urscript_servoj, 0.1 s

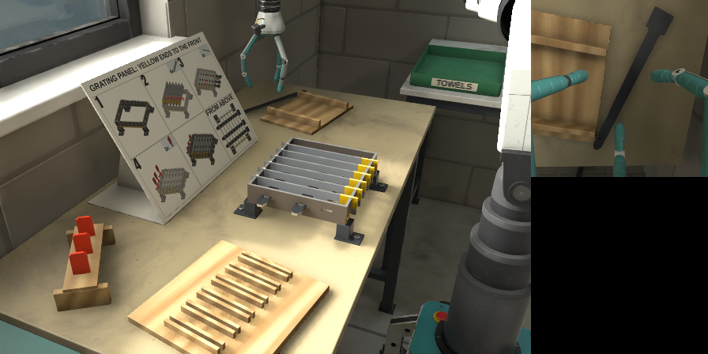R joints 99 38 -94 61 -87 89 -128, 690 -249 80, 0 1 -100, 88 -48 0, 92, tips 0 -53 200, 45 26 200, -45 26 199. Torso joints 276. Base. Camera 76 1022 569, 38 -78 -49, -90 -44 0
servoj([1.7239, 0.6697, -1.6400, 1.0701, -1.5172, 1.5551, -2.2381])
rq_move(120)
set_thumb([0.000, -0.053, 0.200])
set_index([0.045, 0.026, 0.200])
set_middle([-0.045, 0.026, 0.199])
set_torso([0.276])
set_base([0.000, 0.000, 0.0000])

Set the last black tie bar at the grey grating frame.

servoj([1.7198, 0.6403, -1.6408, 0.9912, -1.5238, 1.5543, -2.3830])
rq_move(102)
set_thumb([0.000, -0.061, 0.200])
set_index([0.053, 0.031, 0.200])
set_middle([-0.052, 0.031, 0.199])
set_base([0.000, 0.000, 0.0001])
